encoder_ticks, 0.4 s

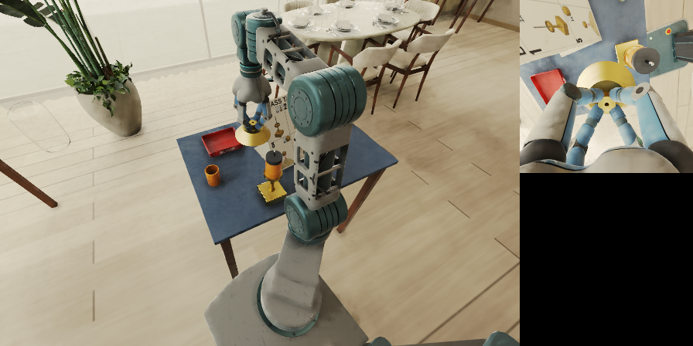R joints 54 -48 4 88 2 88 -122, 502 -175 311, 1 0 -100, -41 91 -1, 20, tips 0 -19 157, 20 0 158, 0 20 158, -19 0 157. Torso joints 556. Base. Camera 6 121 744, 54 -35 -77, -55 -84 0
2660,1507,2098,3045,2070,3044,656,20,0,-19,157,20,0,158,0,20,158,-19,0,157,556,0,0,2048

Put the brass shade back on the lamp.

2734,1478,1948,3169,2024,3075,659,5,0,-2,148,-6,0,143,0,-8,142,5,0,143,556,0,0,2048
